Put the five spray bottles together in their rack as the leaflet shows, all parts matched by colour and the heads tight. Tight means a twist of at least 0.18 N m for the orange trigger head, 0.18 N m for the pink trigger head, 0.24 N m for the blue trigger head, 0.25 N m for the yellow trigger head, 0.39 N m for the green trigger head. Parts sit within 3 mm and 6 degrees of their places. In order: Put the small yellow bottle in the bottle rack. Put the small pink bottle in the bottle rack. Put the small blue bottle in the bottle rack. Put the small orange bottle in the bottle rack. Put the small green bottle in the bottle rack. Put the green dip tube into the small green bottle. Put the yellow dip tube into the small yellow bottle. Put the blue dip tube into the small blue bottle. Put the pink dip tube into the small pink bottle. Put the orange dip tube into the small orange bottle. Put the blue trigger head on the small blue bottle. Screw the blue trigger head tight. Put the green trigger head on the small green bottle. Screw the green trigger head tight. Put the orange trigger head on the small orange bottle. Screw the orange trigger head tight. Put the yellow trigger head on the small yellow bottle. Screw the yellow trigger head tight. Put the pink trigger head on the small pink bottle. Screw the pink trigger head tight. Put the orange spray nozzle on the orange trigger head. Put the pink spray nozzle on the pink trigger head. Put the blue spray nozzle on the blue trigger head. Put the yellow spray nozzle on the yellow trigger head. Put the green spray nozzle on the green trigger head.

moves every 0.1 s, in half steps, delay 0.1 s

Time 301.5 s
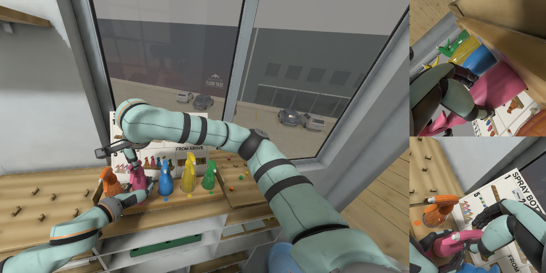C529 R456577333500600501440500580027t512519605i517558605m504560606e541549331 L458601337476517595403500475040t512489605i519434605m503438605e402598233 E469519

R496496500500530500500
R496498500500530500500
R496498500500530500500
R498496500500530500500
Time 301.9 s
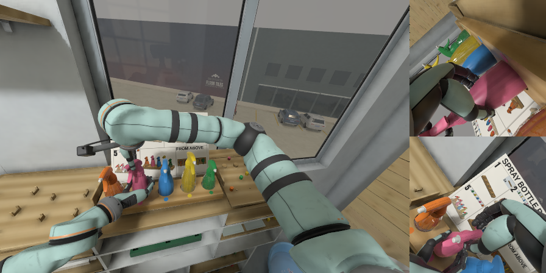C529 R455577334500600500460500592028t510518605i517558605m504560606e536543329 L458601337476517595403500475040t512489605i519434605m503439605e402598233 E469519

R498496500500530500500
R496496500500530500500
R496496500502530500500t505503500
R498496500502532500500
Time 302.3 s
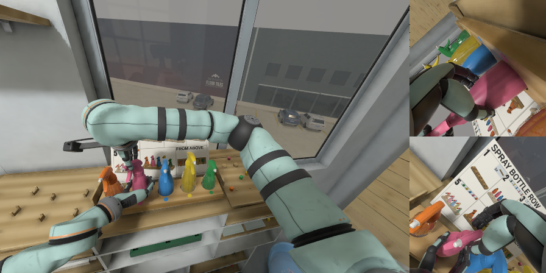C529 R454577334500600500482500598030t507517604i517558605m504561606e531538326 L458601337476517596403500476040t512489605i519434605m503439605e401598233 E469519

R498496502500532500500
R498496502500532500500
R498496502500532500500t508502500i500503500m499500499
R498496502500528500500 Lt509448474
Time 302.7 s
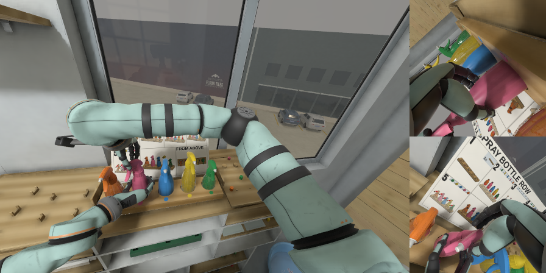C529 R454577335500600500506500600031t504516604i517558605m505561606e526533323 L458601337477517596403500476040t512489605i519435605m503439605e401598233 E469519

R500496500500518500500
Rt510504501i500498501m498496500
Rt510505500i500497500
Rt510506500i500496499m498495499
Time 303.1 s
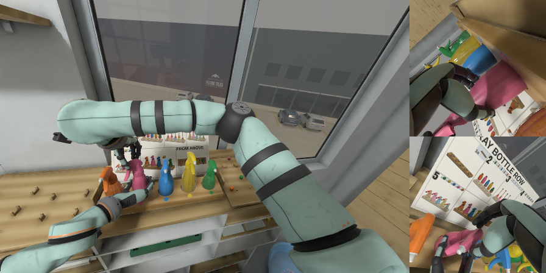C529 R454577335500600500515500599032t502516604i517560606m506562606e525531321 L458601337477517596403500477040t512490605i519435605m503439605e401597233 E469519

R502498500500500498500i500498499m499495499 Lt508450477i498532489m501517494
R502498498500490498500t510504501i500501500m499497499e504518508 Lt508456483i497528491m501514495
R504498496500476500500t510501501i500505501m499500499 Lt506470492i500518496m501510497
R506498496498462500500t509500501i500506501m499501500 Lt502491499i504506499m500503499
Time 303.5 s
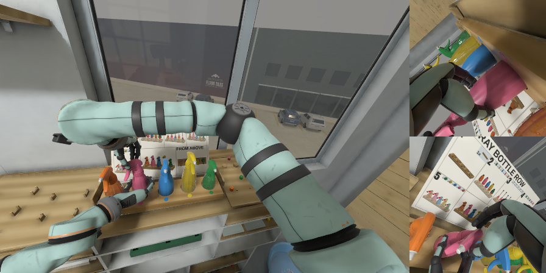C529 R454577335501600501511499599030t504516604i517557605m506561606e525533322 L458601337477517596403500476039t512490605i513436604m503439605e401597233 E469519

R506498496498452500500t508500501m499502500 Lt500501500i505499500m499500500
R504498496500446500500t507500500m498501500 Li503498500m500499500
R504498496500446500500t504503500i500498500m498499500 Lt500500499i503497500m500498500
R504498496500446500500m499498500 Lt501500499i501497500m500497500
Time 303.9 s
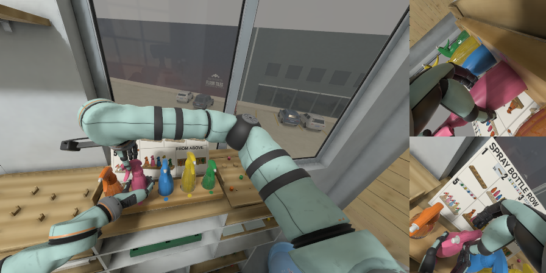C529 R454577334501600500469500595034t513516605i517563606m504563606e535543328 L458601337476517595403500476045t512493605i518433605m503438605e401598233 E469519

R502498496500444500500t500502500 Lt501504499i501494500m500494500
R504498498498444500500t499500500 Lt501507499i500488500m500488500
R504498498498444500500t499503500i500496500m500496500 Lt501509500i499486501m500486500
R502496500500444500500t499505500i500494500m500494500e520548505 Lt500504500i499492500m500491500
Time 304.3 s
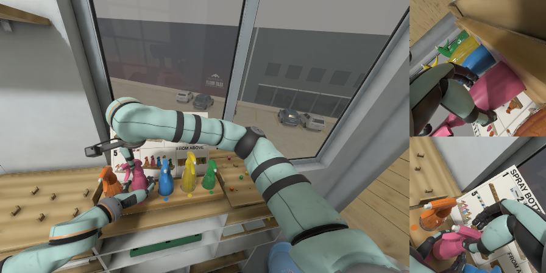C529 R455577334501600500432500574030t513518605i517560606m503561606e543552331 L458601337476517595403500475060t513498603i519423605m503429605e402598233 E469519

R502496500500448502500i500494500m500494500 Lt500500501i499499500
R502498498500460502500t500505500i500494500m500494500 Li500503500
R500498498500472500500t500504500i500494500m500494500 Li500503500
R500498498t500504500i500494500m500494500 Li500503500
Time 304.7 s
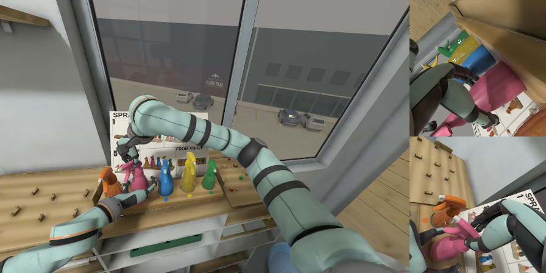C529 R455577334500600501411499546017t513524605i517553606m503553606e545559332 L458601337476517595403500475066t512500604i518420605m503422605e402598233 E469519

Rt500504500i500494500m500494500 L500496496t500499500
R502498498500500500500i500493500m500494500 L502496490
R502500498500496500500t500501499i500497499m500498499 L505494482
R502500498500488500500t501509497i500495497m500498498 L507492470
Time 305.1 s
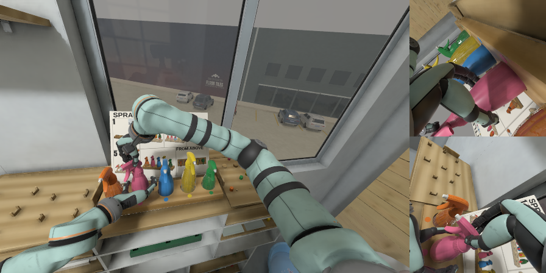C529 R455577334500600501409500542010t513525605i518547607m503547606e545559332 L459601336476517595403500475064t513499604i518422605m503422605e401599232 E469519

R502500496500478500500t501516495i500492496m500497498 L509490460
R504498496500466500500t502519494i499490496m500496498 L508490456
R506498498500458500500i499489496m500495498 L509490460
R506498498500456500500 L507492470
